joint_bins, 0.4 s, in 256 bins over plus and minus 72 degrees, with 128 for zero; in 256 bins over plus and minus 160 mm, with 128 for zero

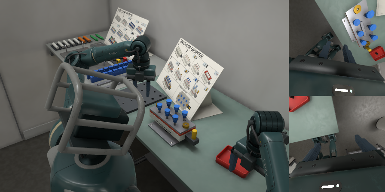R joints 125 58 -88 104 -63 115 -128, 375 -282 200, 0 0 -100, 0 -100 0, 110. L joints 141 52 -103 103 -53 109 -81, 363 244 231, 0 0 -100, 71 -70 0, 40. Torso joints 255. Base. Camera -160 -534 821, 48 69 -54, 82 -57 -1

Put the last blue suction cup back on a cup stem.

done
